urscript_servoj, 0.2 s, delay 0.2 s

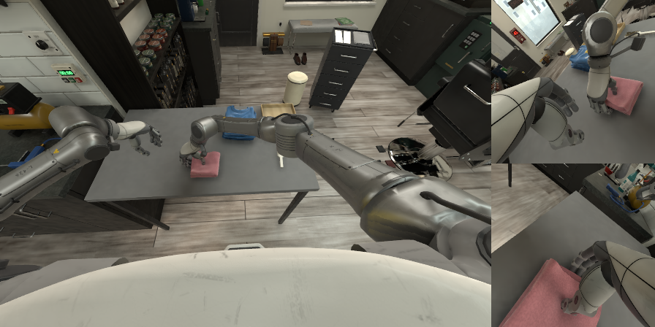R joints 68 3 -82 47 -85 45 140, 558 214 21, -1 -12 -99, 4 99 -12, 51, tips 13 17 134, 25 84 135, 7 84 135, -11 84 132. L joints 13 69 -22 130 57 -61 21, 533 337 185, 0 0 -100, -86 50 0, 35, tips 14 -26 134, 25 -77 135, 6 -77 136, -11 -77 131. Torso joints 819. Base. Camera 125 0 683, 54 -3 -84, -5 -100 0
servoj([1.1905, 0.0537, -1.4311, 0.8156, -1.4922, 0.7893, 2.4377]) # right
rq_move(130) # right
set_thumb([0.013, 0.017, 0.134]) # right
set_index([0.025, 0.084, 0.135]) # right
set_middle([0.007, 0.084, 0.135]) # right
set_ring([-0.011, 0.084, 0.132]) # right
servoj([0.2222, 1.2031, -0.3758, 2.2673, 0.9907, -1.0721, 0.3634]) # left
rq_move(169) # left
set_thumb([0.014, -0.026, 0.134]) # left
set_index([0.025, -0.077, 0.135]) # left
set_middle([0.006, -0.077, 0.136]) # left
set_ring([-0.011, -0.077, 0.131]) # left
set_torso([0.819])
set_base([0.000, 0.000, 0.0000])

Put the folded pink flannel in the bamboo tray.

servoj([1.2017, 0.0495, -1.4432, 0.8079, -1.4970, 0.8091, 2.4518]) # right
rq_move(167) # right
set_thumb([0.014, 0.025, 0.134]) # right
set_index([0.025, 0.076, 0.135]) # right
set_middle([0.007, 0.075, 0.135]) # right
set_ring([-0.011, 0.075, 0.132]) # right
rq_move(170) # left
set_thumb([0.015, -0.025, 0.134]) # left
